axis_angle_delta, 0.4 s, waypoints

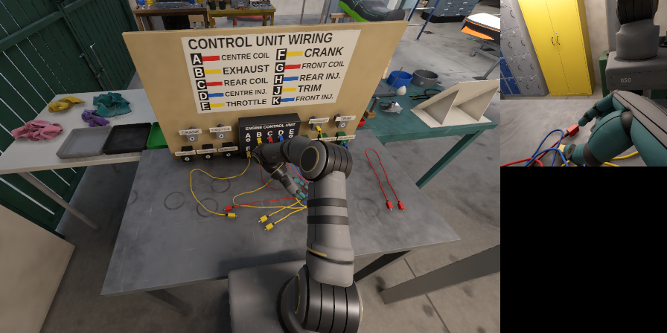R 397 -117 87, -8 -81 -57, -99 10 0, 19, tips 13 17 104, 13 61 105, 6 37 62. Base. Head -8 49. Camera 17 148 706, 65 -9 -75, -14 -99 0

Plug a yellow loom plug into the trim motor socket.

position: -1.0 0.4 -2.9; rotation: -0.01 0.00 -1.00 4.0; gripper: 2.0; thumb: 0.0 0.0 0.0; middle: 0.0 0.0 0.0
